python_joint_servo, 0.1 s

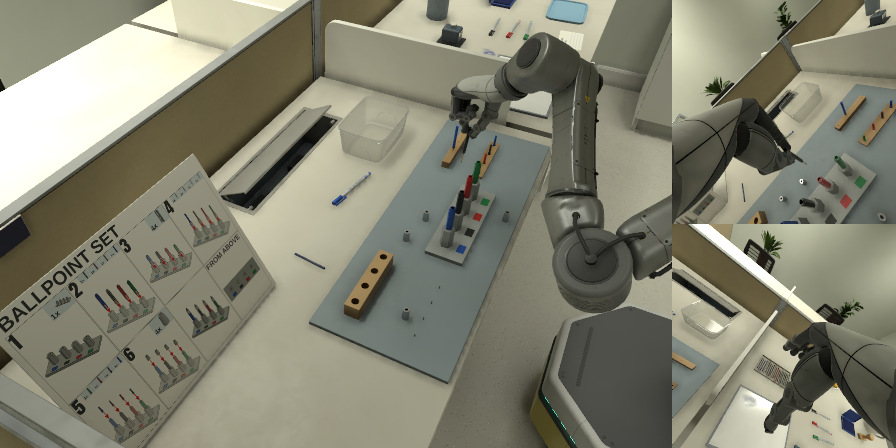R joints 64 76 -30 103 -105 89 -143, 604 -319 417, 0 0 -100, 100 0 0, 104, tips 9 -10 133, 25 112 135, 7 113 135, -11 113 131. L joints 38 46 -35 131 38 -89 46, 593 167 227, 7 -3 -100, -94 34 -7, 0, tips 17 -41 134, 18 -59 136, 7 -48 72, -11 -44 64. Torso joints 711. Base. Camera 394 1125 865, 33 -65 -69, -89 -46 1
right.servo_j([1.109, 1.331, -0.518, 1.795, -1.833, 1.552, -2.492])
right.gripper.move(0.104)
right.move_thumb(0.009, -0.010, 0.133)
right.move_index(0.025, 0.112, 0.135)
right.move_middle(0.007, 0.113, 0.135)
right.move_ring(-0.011, 0.113, 0.131)
left.servo_j([0.660, 0.801, -0.607, 2.292, 0.663, -1.546, 0.808])
left.gripper.move(0.000)
left.move_thumb(0.017, -0.041, 0.134)
left.move_index(0.018, -0.059, 0.136)
left.move_middle(0.007, -0.048, 0.072)
left.move_ring(-0.011, -0.044, 0.064)
torso.move(0.711)
base.move(0.000, 0.000, 0.000)

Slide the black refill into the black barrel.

right.servo_j([1.109, 1.330, -0.520, 1.794, -1.834, 1.552, -2.493])
left.servo_j([0.568, 0.913, -0.523, 2.327, 0.733, -1.478, 0.758])
left.move_thumb(0.017, -0.046, 0.133)
left.move_index(0.018, -0.054, 0.134)
left.move_ring(-0.011, -0.045, 0.064)
